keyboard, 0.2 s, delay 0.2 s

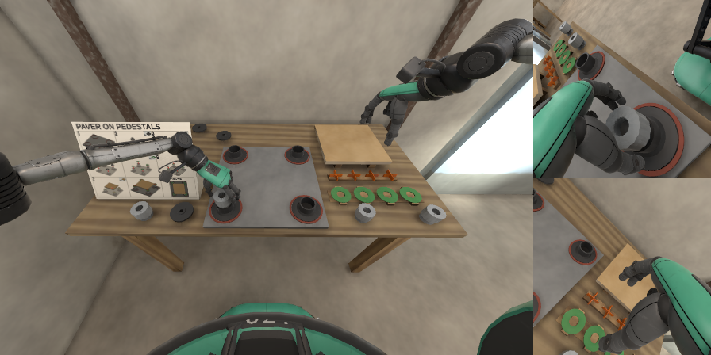R 290 264 405, 0 100 0, -18 0 98, 84, tips 15 -3 125, 24 96 126, 6 97 125, -10 40 66, -21 40 59. L -155 508 363, -1 100 0, -96 -1 28, 76, tips 15 -1 125, 24 -92 125, 7 -92 125, -10 -40 66, -22 -39 60. Base. Head 0 45. Camera 588, 0 75 66, 100 0 0

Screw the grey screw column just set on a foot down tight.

L> q14 x1
